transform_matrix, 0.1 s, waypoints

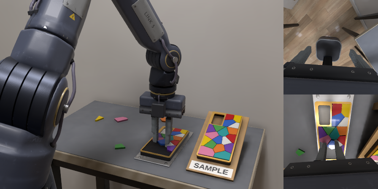R 236 -531 33, 0 0 -100, -65 -76 0, 22. L 446 -7 251, 0 0 -100, 0 -100 0, 110. Base. Camera -485 -191 437, 88 -35 -33, -37 -93 0
right matrix: 0.760 -0.650 -0.001 0.236 -0.650 -0.760 0.002 -0.531 -0.002 -0.001 -1.000 0.033; gripper: 0.022
left matrix: 1.000 0.000 -0.002 0.446 0.000 -1.000 0.002 -0.007 -0.002 -0.002 -1.000 0.251; gripper: 0.110
base: 0.000 0.000 0.000

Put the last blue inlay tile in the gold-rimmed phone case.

right matrix: 0.760 -0.650 -0.001 0.236 -0.650 -0.760 0.002 -0.531 -0.002 -0.001 -1.000 0.032; gripper: 0.017
left matrix: 1.000 0.000 -0.001 0.446 0.000 -1.000 0.001 -0.007 -0.001 -0.001 -1.000 0.251
